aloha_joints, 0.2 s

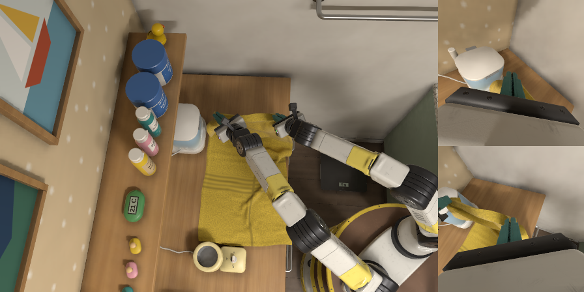R joints -44 31 -32 86 -21 34 43, 763 -16 1146, 64 -13 -76, -20 -98 0, 3. L joints 11 42 22 68 -44 20 22, 926 155 1144, 82 -7 -57, -9 -100 0, 2. Camera 387 450 2526, 30 -15 -94, -64 -76 -8
[0.184, 0.735, 0.380, 1.181, -0.761, 0.357, 0.389, 0.02, -0.767, 0.544, -0.561, 1.504, -0.360, 0.594, 0.742, 0.02]

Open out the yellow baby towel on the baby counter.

[0.250, 0.721, 0.422, 1.246, -0.737, 0.347, 0.335, 0.00, -0.808, 0.557, -0.573, 1.538, -0.361, 0.604, 0.795, 0.00]
